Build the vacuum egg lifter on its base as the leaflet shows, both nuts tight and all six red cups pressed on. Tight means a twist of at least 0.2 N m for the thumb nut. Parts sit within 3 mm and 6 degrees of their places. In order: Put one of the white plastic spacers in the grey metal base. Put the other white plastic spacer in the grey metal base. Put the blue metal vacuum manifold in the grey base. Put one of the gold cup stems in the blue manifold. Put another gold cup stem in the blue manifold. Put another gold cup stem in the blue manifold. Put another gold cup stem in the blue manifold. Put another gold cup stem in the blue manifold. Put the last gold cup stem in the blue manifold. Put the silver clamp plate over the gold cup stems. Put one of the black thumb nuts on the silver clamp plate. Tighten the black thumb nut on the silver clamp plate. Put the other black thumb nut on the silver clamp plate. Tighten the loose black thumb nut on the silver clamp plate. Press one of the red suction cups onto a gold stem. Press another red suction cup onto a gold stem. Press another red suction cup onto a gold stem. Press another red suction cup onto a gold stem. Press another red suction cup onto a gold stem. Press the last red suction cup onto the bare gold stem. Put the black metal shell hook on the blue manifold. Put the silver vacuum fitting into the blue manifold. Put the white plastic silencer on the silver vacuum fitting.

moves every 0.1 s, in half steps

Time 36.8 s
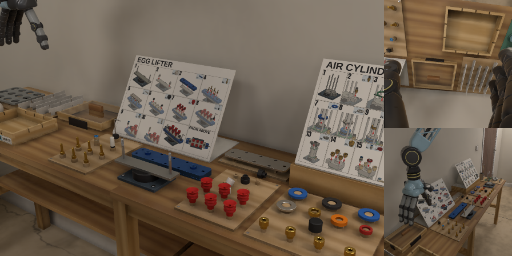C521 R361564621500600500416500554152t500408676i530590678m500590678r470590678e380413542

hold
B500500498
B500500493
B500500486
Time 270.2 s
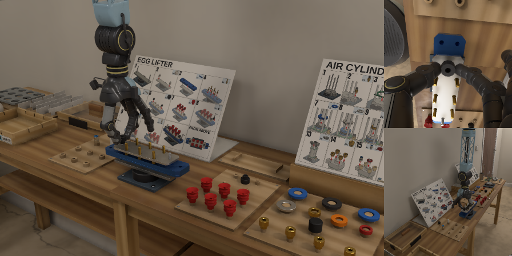C521 R449620546500600500557500582020t500477676i530594677m500521678r470595676e439436530

R500500500500520500500
R500500500500522500500
R500498500500522500500
R500498500500522500500
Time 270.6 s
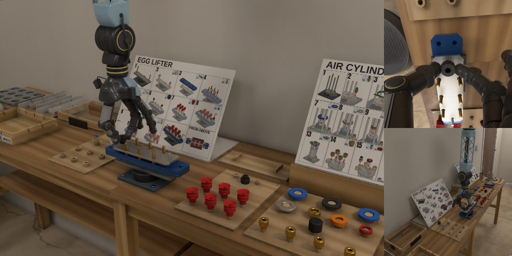C521 R449620546500600500569500572020t500477676i530594677m500521678r470595676e439436530

R500500500500522500500
R500500500500522500500
R500498500500522500500
R500498500500522500500
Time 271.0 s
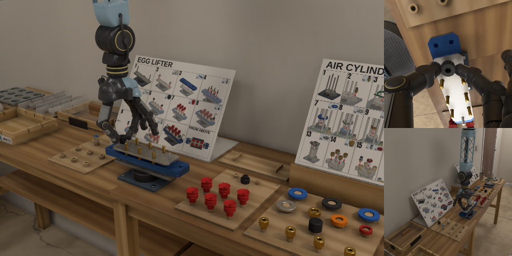C521 R449620546500600500580500560020t500477676i530594677m500521678r470595676e438436531

R500500500500522500500
R500500500500520500500
R500498500500520500500
R500498500500522500500
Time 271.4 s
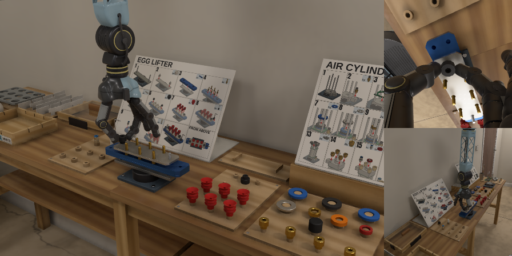C521 R449620546500600500589500546020t500477676i530594677m500521678r470595676e437436531

R500500500500522500500
R500500500500522500500
R500498500501522501500
R500498500501522501500
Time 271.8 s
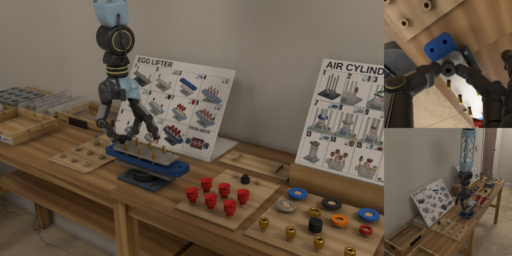C521 R449620546500600500595500531020t500477676i530594677m500521678r470595676e437436531

R500500500500522500500
R499500501500522500500
R499498501500522500500
R500500500500520500500
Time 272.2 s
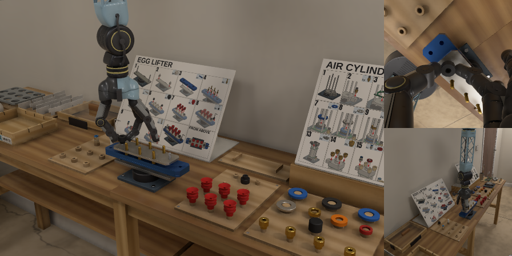C521 R448620546500600500599500515020t500478676i530594677m500521678r470595676e437436531

R500500500500520500500
R500498500500522500500
R500500500500518500500
hold
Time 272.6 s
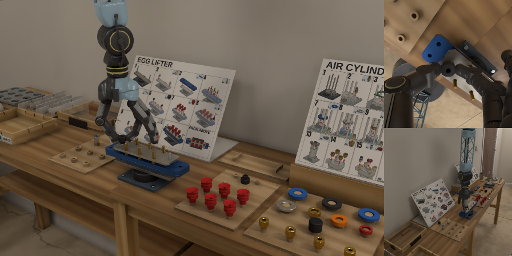C521 R448620546500600500600500501020t500478676i530594677m500521678r470595676e436436531

hold
R500500500500504500500
R500500500500522500500
R500498500499544501500
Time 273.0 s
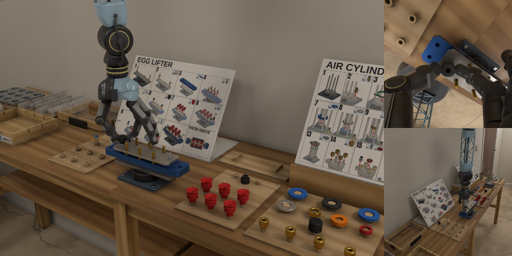C521 R449620546500600500600500490020t500478676i530594677m500521678r470597675e436436532

R500500500499554501500
R500500500500554500500
R500498500500554500500
R500500500500556500500
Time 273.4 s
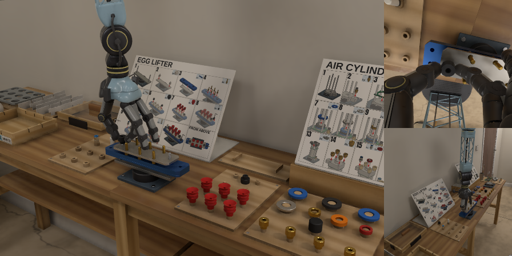C521 R449620546499600500587500451020t500478676i530594677m500521678r470596676e432437533

R500500500500558500500
R499500501500558500500
R499500499500558500500
R500498500500560500500
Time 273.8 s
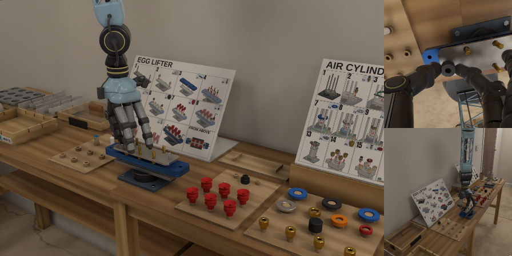C521 R448620546499600500558500419020t500478676i530595676m500521678r470595676e428437534

R500500500500562500500
R500500500500562500500
R500500500500564500500
R500500500500568500500
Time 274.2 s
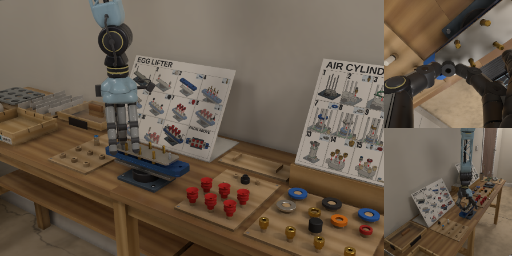C521 R449620546499600500514500401020t500478676i530595676m500521678r470595676e422438536

R499500501500572500500
R500500500499572499500
R500500500500572500500
R500500500500572500500
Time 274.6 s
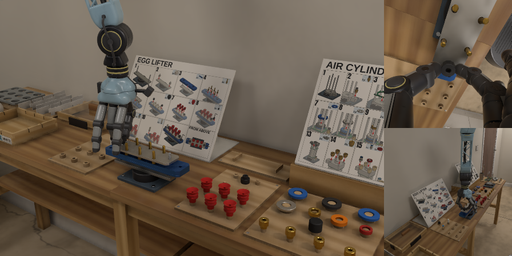C521 R448620546499600500461500408020t500478676i530595676m500521678r470595676e415440538

R500500500500572500500
R500500500500572500500
R500500500500572500500
R500500500500572500500
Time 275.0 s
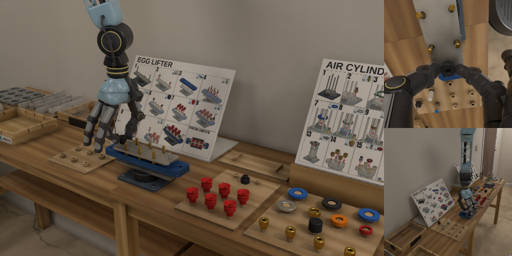C521 R449620546499600501419500441020t500478676i530594676m500521678r470595676e412441539

R500498500500552500500
hold
R500500500500504500500
hold
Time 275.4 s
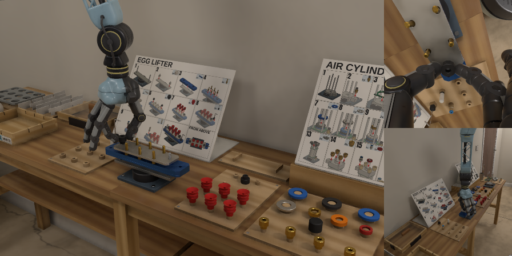C521 R449620546500600501410500455020t500478676i530594676m500521678r470595676e410442540

Rt500506498
Rt500503499m500496499
Rt500499500m500501500
hold
Rt500499500
Rt500499500m500501500
Rt500498500m500502500
Rt500496500m500504500
hold
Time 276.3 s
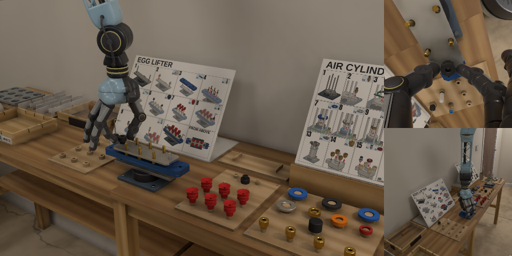C521 R448620546500600501411500455028t500474676i530594676m500525679r470595676e410442540

Ri500515492m500501500r500514493
Ri500519489r500520489
Ri500523486r500519488
Ri500515489r500515489
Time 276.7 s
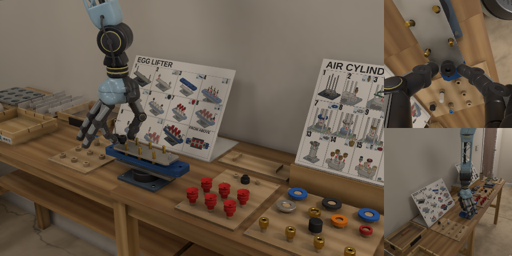C521 R448620546500600501411500455030t500472676i530616664m500525679r470615665e410442540

Ri500510492r500510492
Ri500506495r500507494
Rt500501500
hold
Rr500501499
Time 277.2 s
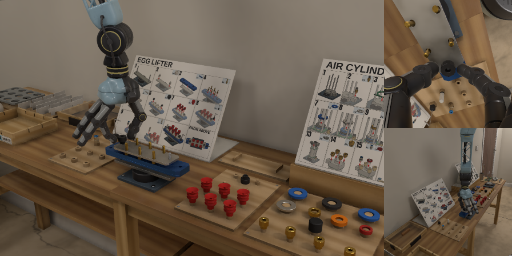C521 R448620546500600501411500455029t500473676i530624657m500525679r470624657e410442540

hold
hold
R500500500500492500500
R500500500500470500500
R501500499500448500500
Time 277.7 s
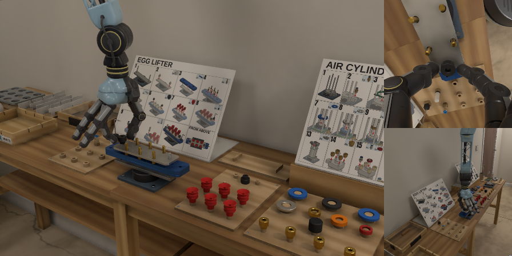C521 R448620546500600501418500442029t500473676i530624657m500525679r470624657e411441539

R501500499500438500500
R500500500500438500500
R500498500500438500500
R500498500500438500500
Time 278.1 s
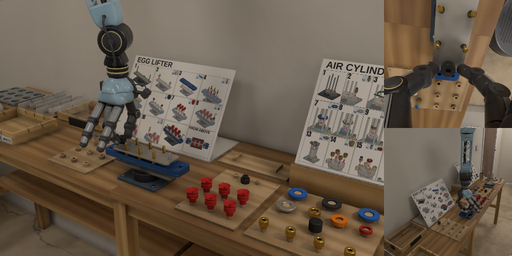C521 R449620546500600500453500412029t500473676i530624657m500525679r470624657e416440538

R500500500500438500500
R500500500501438501500
R500498500501440501500
R500498500500440500500
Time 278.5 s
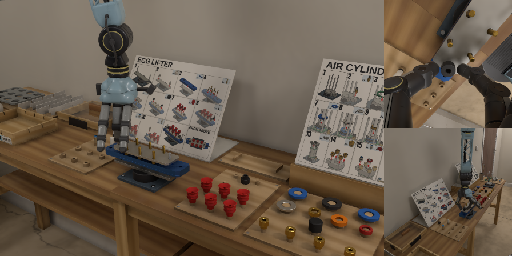C521 R449620546499600500498500400029t500473676i530624657m500525679r470624657e423438536

R497500500500438500500
R500500500500438500500
R501500499500440500500
R501500499500442500500
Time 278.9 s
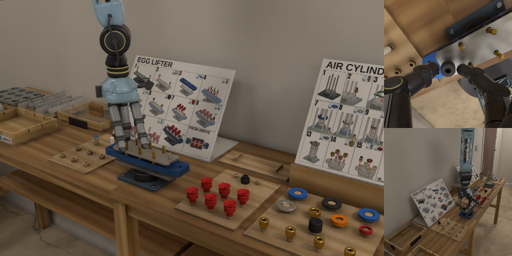C521 R449620546500600500543500410029t500473676i530624657m500525679r470624657e428437535

R499500499500442500500
R500500500501442501500
R501500499501444501500
R501500499500444500500
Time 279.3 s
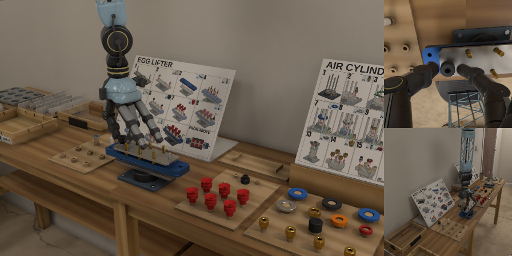C521 R449620546499600500577501436029t500473676i530624657m500525679r470624657e433437533

R500500500500446500500
R499500501500446500500
R501500501500446500500
R501498499500446500500
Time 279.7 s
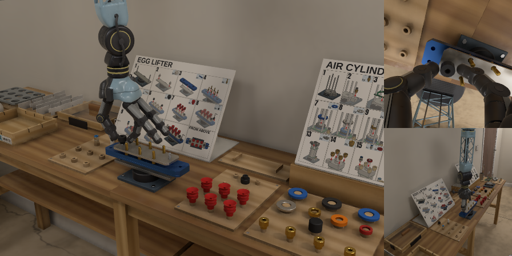C521 R449620546500600499596500472029t500473676i530624657m500525679r470624657e435437532

R500498500500446500500
R500500500500446500500
R500500500500446500500m500500499
R500500500500446500500
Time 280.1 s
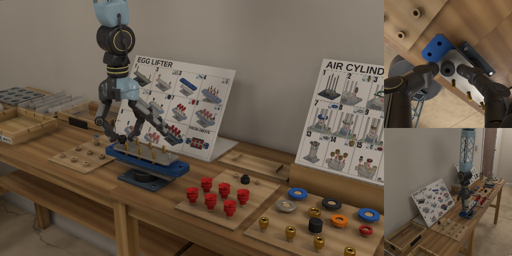C521 R449620546500600499599500513028t500473676i530624657m500525678r470624657e437437531

R500500500500446500500
R500500500500446500500
R501500499500446500500
R501500499500446500500
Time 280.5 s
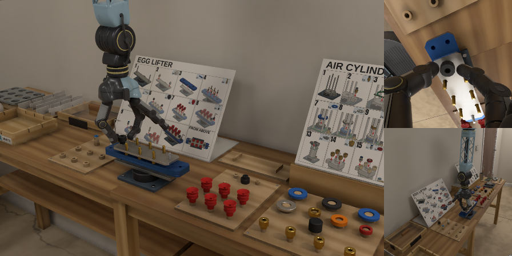C521 R449620546500600499586500552029t500473676i530624657m500525678r470624657e438436531

R499500499500448500500
R497500500500448500500
R500500500500446500500
R500498500501446501500
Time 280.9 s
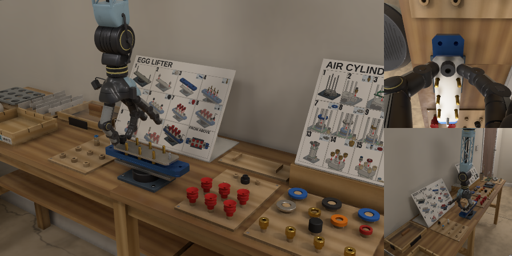C521 R448620546501600500558500581029t500473676i530624657m500525678r470624657e439436530

R500498500501446501500
R501500499500446500500
R500500500500446500500
R500500500500446500500
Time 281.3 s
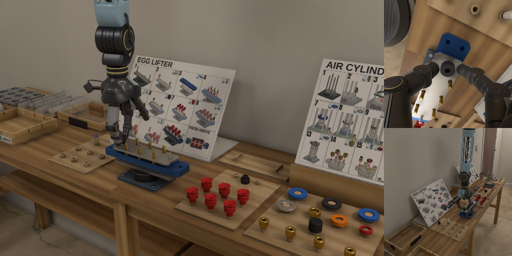C521 R448620546500600500521500598029t500473676i530624657m500525678r470624657e441436529

R501500499500446500500
R499500499500446500500
R499500501500446500500
R500500500500446500500
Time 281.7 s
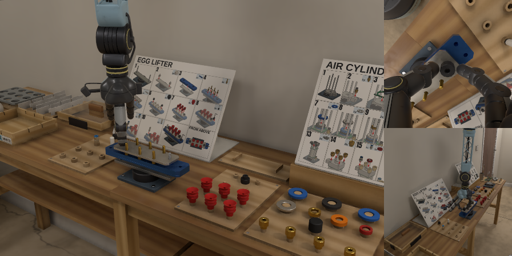C521 R448620546500600500480500598029t500473676i530624657m500525678r470624657e443436529

R501500499500446500500
R501500499500446500500
R500500500500446500500
R500500500500446500500
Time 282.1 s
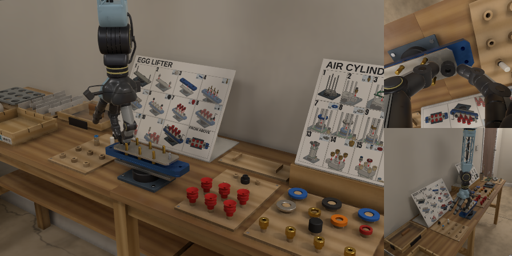C521 R448620546500600500442500582029t500473676i530624657m500525678r470624657e444436528

R500498500500446500500
R499498499500448500500
R500500500500454500500
R500500500500474500500
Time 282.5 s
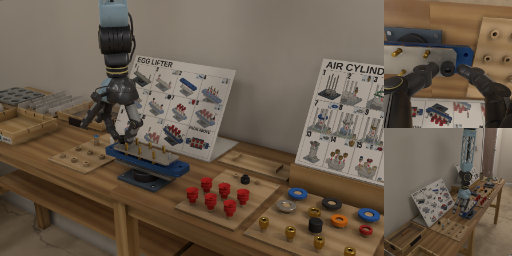C521 R448620546500600500417500556029t500473676i530624657m500525678r470624657e446436527

R500500500500492500500
R500500500
hold
R503500500
hold
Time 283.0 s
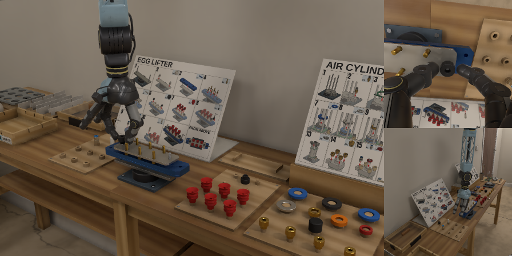C521 R448620546500600500417500555029t500473676i530624657m500525678r470624657e446437527

hold
hold
Rt500503500m500499501
Rt500506500m500496501
hold
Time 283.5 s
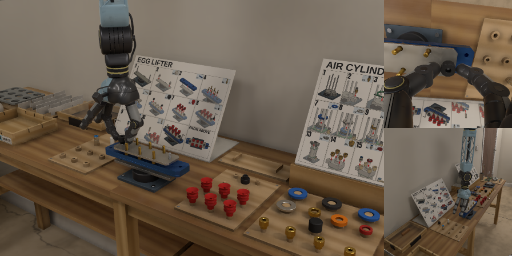C521 R449620546500600500417500555023t500476676i530624657m500523679r470624657e446437527

Rt500506500m500494500
Rt500502499m500497499
Rt500504498i500498502m500493497r500498502
Rt500507497i500493506m500490496r500493506
Rr500493506
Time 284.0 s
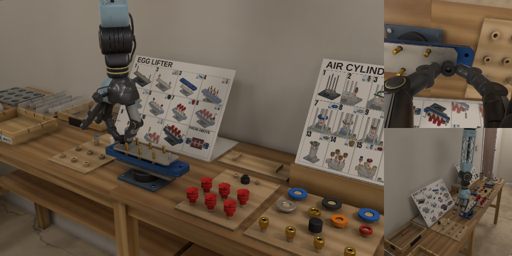C521 R449620546500600500417500555020t500478676i530622659m500521678r470622659e446437527

Ri500492506m500490497r500492506
Ri500492506r500492506
Ri500492506r500492506
Ri500492505r500492505
